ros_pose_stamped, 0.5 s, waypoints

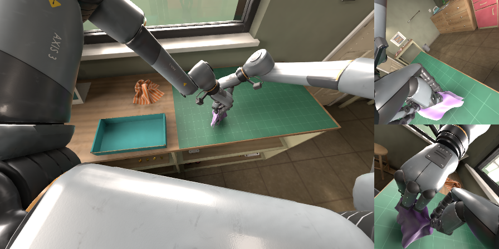R 567 -80 932, -7 1 -100, -3 100 2, 0, tips 16 32 123, 23 47 124, 6 47 124, -13 47 121. L 484 -80 932, 4 -1 -100, -3 100 -1, 0, tips 15 -34 124, 24 -49 124, 6 -50 126, -13 -48 121. Base. Head 10 60. Camera 116 11 1416, 49 9 -87, 17 -98 0
right_pose: {position: {x: 0.5670, y: -0.0796, z: 0.9318}, orientation: {x: 0.016, y: -0.999, z: -0.007, w: 0.035}}
right_gripper: {position: 0.0000}
right_thumb: {thumb_x: 0.0161, thumb_y: 0.0324, thumb_z: 0.1234}
right_index: {index_x: 0.0235, index_y: 0.0471, index_z: 0.1237}
right_middle: {middle_x: 0.0056, middle_y: 0.0466, middle_z: 0.1242}
right_ring: {ring_x: -0.0126, ring_y: 0.0473, ring_z: 0.1212}
left_pose: {position: {x: 0.4838, y: -0.0804, z: 0.9322}, orientation: {x: -0.013, y: 1.000, z: -0.004, w: 0.021}}
left_gripper: {position: 0.0000}
left_thumb: {thumb_x: 0.0151, thumb_y: -0.0336, thumb_z: 0.1241}
left_index: {index_x: 0.0236, index_y: -0.0490, index_z: 0.1244}
left_middle: {middle_x: 0.0056, middle_y: -0.0502, middle_z: 0.1263}
left_ring: {ring_x: -0.0127, ring_y: -0.0483, ring_z: 0.1214}
base: {forward: 0.0000, left: 0.0000, turn_left: 0.000}
head: {pan: 0.175, tilt: 1.048}

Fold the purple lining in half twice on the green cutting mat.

right_pose: {position: {x: 0.5663, y: -0.0739, z: 0.9196}, orientation: {x: 0.018, y: -0.999, z: -0.001, w: 0.035}}
right_gripper: {position: 0.0005}
right_thumb: {thumb_x: 0.0192, thumb_y: 0.0511, thumb_z: 0.1174}
right_index: {index_x: 0.0226, index_y: 0.0374, index_z: 0.1197}
right_middle: {middle_x: 0.0056, middle_y: 0.0425, middle_z: 0.1214}
right_ring: {ring_x: -0.0131, ring_y: 0.0472, ring_z: 0.1212}
left_pose: {position: {x: 0.4842, y: -0.0751, z: 0.9194}, orientation: {x: -0.014, y: 1.000, z: -0.001, w: 0.023}}
left_thumb: {thumb_x: 0.0190, thumb_y: -0.0559, thumb_z: 0.1169}
left_index: {index_x: 0.0227, index_y: -0.0393, index_z: 0.1204}
left_middle: {middle_x: 0.0056, middle_y: -0.0413, middle_z: 0.1218}
left_ring: {ring_x: -0.0127, ring_y: -0.0473, ring_z: 0.1209}
base: {forward: 0.0001, left: 0.0000, turn_left: 0.000}
head: {pan: 0.172, tilt: 1.046}
